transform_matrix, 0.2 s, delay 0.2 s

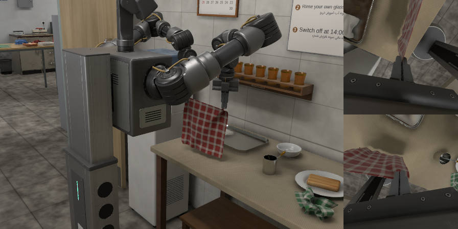R 473 -134 271, 2 1 -100, 61 -79 0, 1. L 422 56 262, 0 -4 -100, -97 -25 1, 2. Base. Camera -636 -1086 689, 61 73 -31, 77 -64 2
right matrix: 0.794 0.608 0.018 0.473 0.608 -0.794 0.013 -0.134 0.022 0.001 -1.000 0.271; gripper: 0.001
left matrix: 0.247 -0.969 0.001 0.422 -0.968 -0.247 -0.042 0.056 0.041 0.010 -0.999 0.262; gripper: 0.002
base: 0.000 0.000 0.000

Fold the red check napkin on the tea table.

right matrix: 0.794 0.607 0.003 0.471 0.607 -0.794 -0.002 -0.134 0.001 0.003 -1.000 0.266; gripper: 0.000
left matrix: 0.253 -0.967 -0.003 0.421 -0.967 -0.253 0.000 0.057 -0.001 0.003 -1.000 0.266; gripper: 0.005
